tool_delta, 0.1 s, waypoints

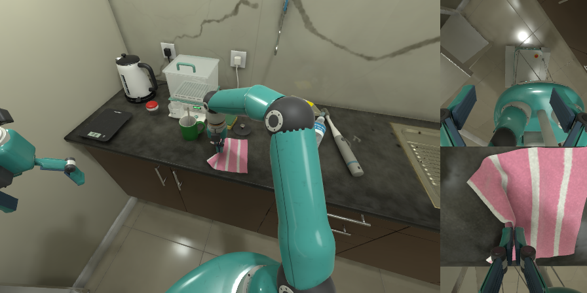R -1 571 481, 8 100 -1, 99 -8 -14, 2. L -322 308 151, 0 100 0, 87 0 49, 96. Camera 1475, 0 76 65, 100 0 0

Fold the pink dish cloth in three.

R500515517495500500498 L500500500
